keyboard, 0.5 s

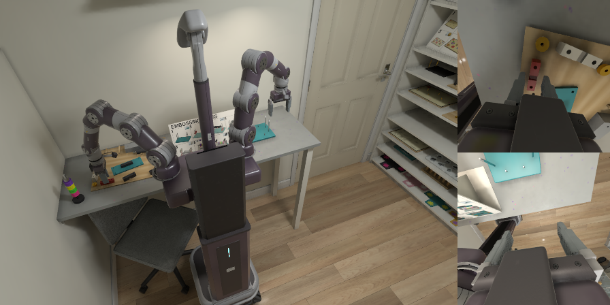R 232 819 1295, 0 100 0, 94 0 34, 94. L -726 1049 1060, 0 100 0, -29 0 96, 36. Base. Camera 1094, -3 65 76, 100 5 0

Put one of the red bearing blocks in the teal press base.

L> a1 f12
